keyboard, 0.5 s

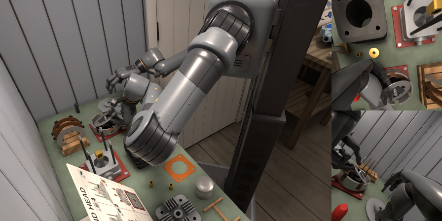R -222 654 876, -45 87 -20, -79 -50 -35, 64, tips 17 6 124, 27 86 125, 6 87 125, -13 40 67. L -225 665 715, -79 47 39, -43 -88 20, 10, tips 14 -28 122, 24 -54 124, 6 -54 123, -14 -43 57. Base. Camera 743, -1 66 75, 100 2 0

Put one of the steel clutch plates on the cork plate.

L> d4 s2 x3 thumb 0 -1 0 index 0 1 -1
